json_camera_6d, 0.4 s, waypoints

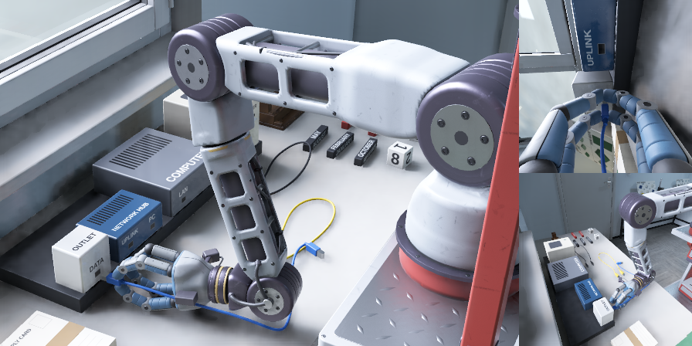R -218 166 1415, -97 -7 24, 6 87 48, 0, tips 18 -6 144, 18 3 142, -18 10 144, -18 -12 145. Base. Camera 1661, 2 -86 -51
{"arm": {"position": [-0.218, 0.166, 1.415], "rotation": [0.247, -0.479, 0.842, 0.058, 0.875, 0.481], "gripper": 0.000, "thumb": [0.018, -0.006, 0.144], "index": [0.018, 0.003, 0.142], "middle": [-0.018, 0.010, 0.144], "ring": [-0.018, -0.012, 0.145]}, "base": [0.000, 0.000, 0.000]}

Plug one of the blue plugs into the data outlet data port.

{"arm": {"position": [-0.221, 0.166, 1.417], "rotation": [0.248, -0.479, 0.842, 0.059, 0.875, 0.481], "gripper": 0.000, "thumb": [0.018, 0.018, 0.128], "index": [0.018, -0.028, 0.120], "middle": [-0.018, -0.029, 0.117], "ring": [-0.018, 0.029, 0.117]}, "base": [0.000, 0.000, 0.000]}
